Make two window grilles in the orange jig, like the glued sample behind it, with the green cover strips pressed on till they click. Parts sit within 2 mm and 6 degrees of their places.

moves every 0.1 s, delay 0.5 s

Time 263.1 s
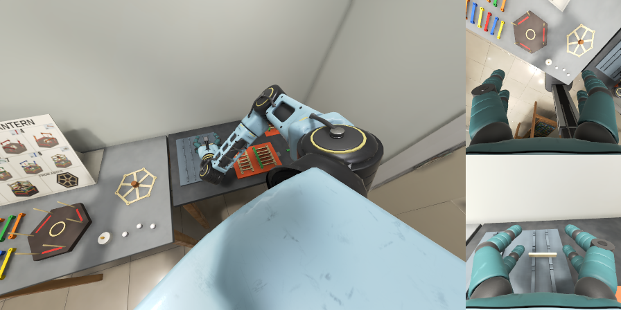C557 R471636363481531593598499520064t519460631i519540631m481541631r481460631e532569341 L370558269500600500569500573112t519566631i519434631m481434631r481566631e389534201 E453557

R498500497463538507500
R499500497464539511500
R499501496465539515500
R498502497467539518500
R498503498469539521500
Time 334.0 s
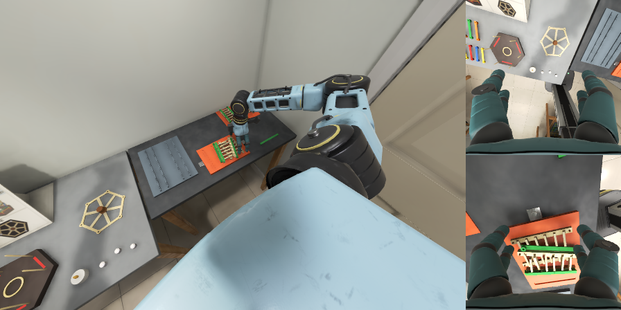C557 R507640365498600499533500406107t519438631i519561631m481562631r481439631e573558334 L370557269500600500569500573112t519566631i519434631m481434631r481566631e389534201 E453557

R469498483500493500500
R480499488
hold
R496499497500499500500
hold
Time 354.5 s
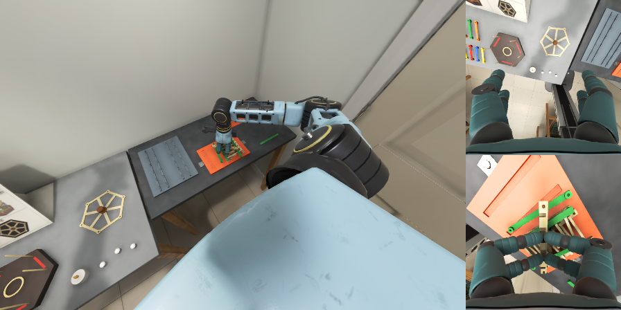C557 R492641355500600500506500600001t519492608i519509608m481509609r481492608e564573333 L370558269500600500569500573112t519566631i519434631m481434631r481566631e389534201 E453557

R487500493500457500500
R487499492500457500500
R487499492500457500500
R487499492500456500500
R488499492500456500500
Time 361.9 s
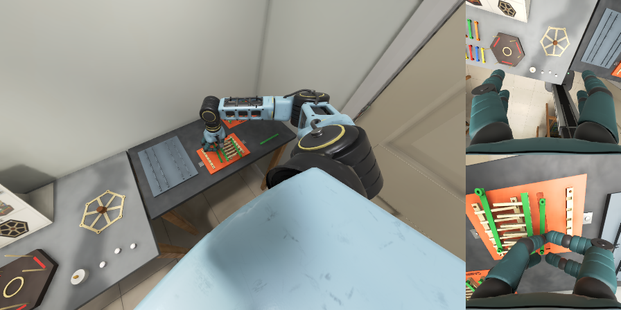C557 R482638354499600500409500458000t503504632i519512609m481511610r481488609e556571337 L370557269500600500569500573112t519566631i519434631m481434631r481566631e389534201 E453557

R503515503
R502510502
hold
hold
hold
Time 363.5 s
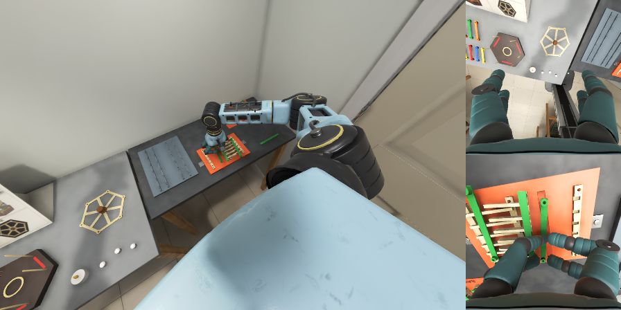C557 R482644354499600500409500458000t501500632i519513606m481513606r481487606e556573337 L370557269500600500569500573112t519566631i519434631m481434631r481566631e389534201 E453557

hold
hold
hold
R501500499
R501501499
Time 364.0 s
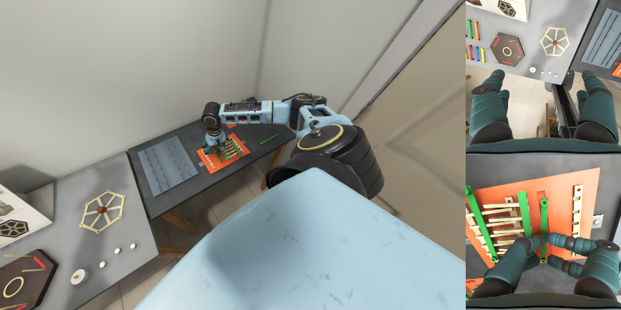C557 R482644354499600500409500458000t501501632i519513606m481513606r481487606e555573337 L370557269500600500569500573112t519566631i519434631m481434631r481566631e389534201 E453557

R501502499
R500502500
R498501501
R495501502
R492500504
R490500506
R488501508
R486500510
R485500510
R484500510
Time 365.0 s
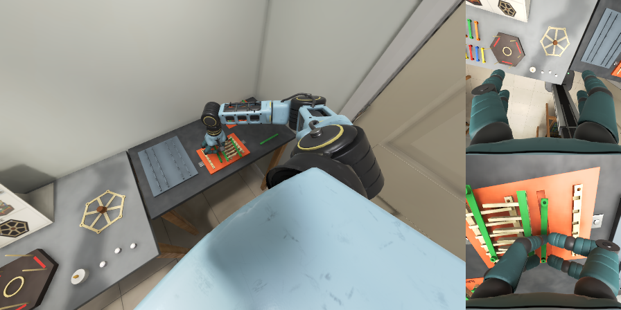C557 R481645355499600500409500458000t501501632i519513606m481513606r481487606e555573337 L370557269500600500569500573112t519566631i519434631m481434631r481566631e389534202 E453557

R484500510t500499500
R486500509
R489499507
R492499505
hold
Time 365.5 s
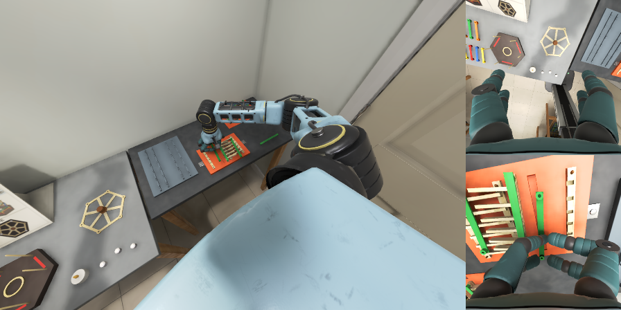C557 R477644358500600500409500458000t501501632i519513606m481513606r481487606e550575337 L370557269500600500569500573112t519566631i519434631m481434631r481566631e389534202 E453557

hold
hold
hold
Rt500501500
hold
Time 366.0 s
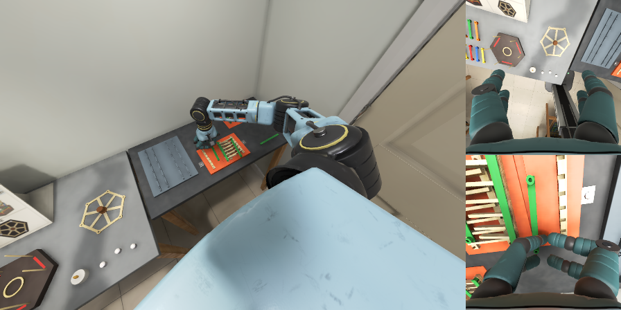C557 R472645361500600500409500458000t501500632i519513606m481513606r481487606e544576337 L370557269500600500569500573112t519566631i519434631m481434631r481566631e389534201 E453557

R501499498
R505498496
R509497493
R514497491
R516497489
R516499490
R513501491
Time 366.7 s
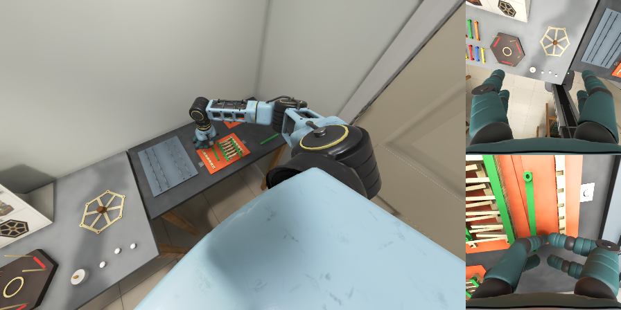C557 R471645362499600500409500458000t501501632i519513606m481513606r481487606e543576337 L370557269500600500569500573112t519566631i519434631m481434631r481566631e389534201 E453557

R509503494
R504503497
hold
hold
Rt500498501
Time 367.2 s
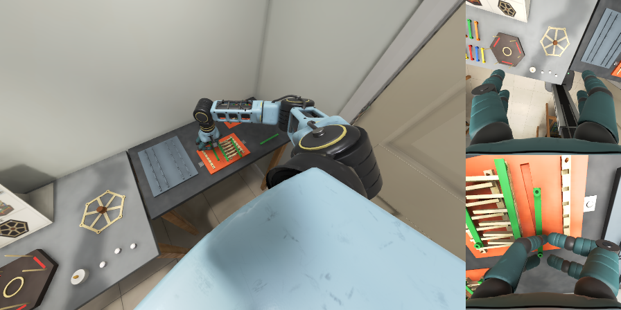C557 R475644359499600501409500458000t501501632i519513606m481513606r481487606e549575337 L370557269500600500569500573112t519566631i519434631m481434631r481566631e389534201 E453557

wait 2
R499501500
R497501501
R494501502t500498501
R492501504t500498501
R490502505
R490502505500500500500
R490503506
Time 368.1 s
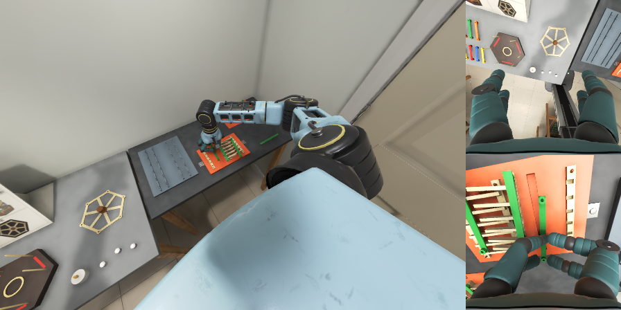C557 R477645358499600500409500458000t501501632i519513606m481513606r481487606e550575337 L370557269500600500569500573112t519566631i519434631m481434631r481566631e389534201 E453557

R490502505
R491502505
R492502504t500498500
R494501503t500499500
hold
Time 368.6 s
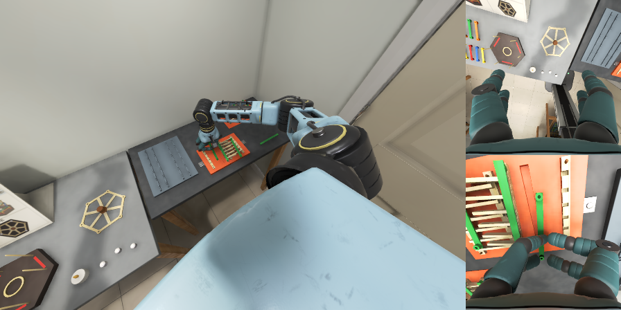C557 R474644359500600500409500458000t501500633i519513606m481513606r481487606e547576337 L370557269500600500569500573112t519566631i519434631m481434631r481566631e389534202 E453557

Rt500501500
hold
hold
R504496499
R507493498
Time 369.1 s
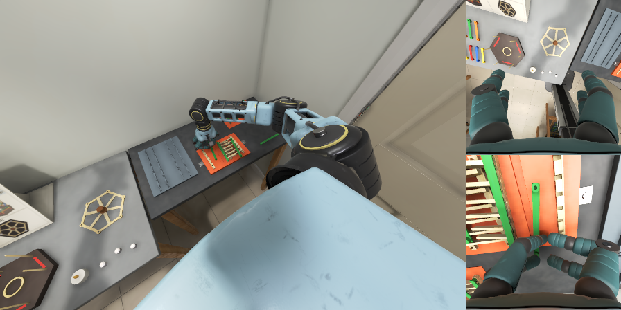C557 R471645361500600500409500458000t501499633i519513606m481513606r481487606e543576337 L370557269500600500569500573112t519566631i519434631m481434631r481566631e389534201 E453557

R513493497
R517495496
R517500496
R514503497
R509505497
R505504498
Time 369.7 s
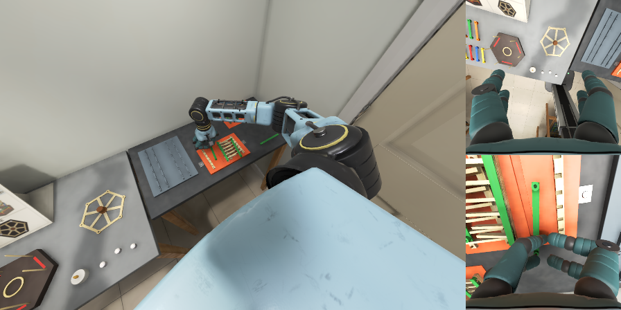C557 R471644361500600500409500458000t501500633i519513606m481513606r481487606e544576337 L370557269500600500569500573112t519566631i519434631m481434631r481566631e389534201 E453557

hold
hold
hold
R500500499
R498499498
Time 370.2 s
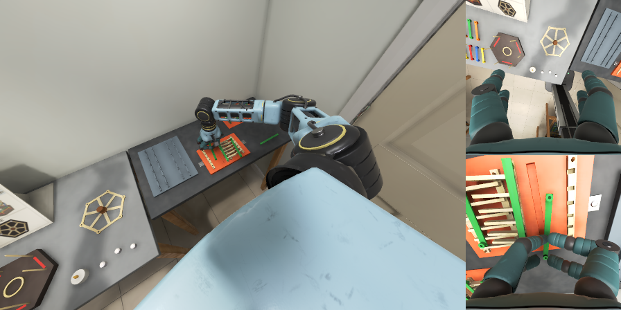C557 R476644360499600500409500458000t501500633i519513606m481513606r481487606e549575337 L370557269500600500569500573112t519566631i519434631m481434631r481566631e389534201 E453557

R496499497
R495499497
R495499497
R496499497
R496499497
hold
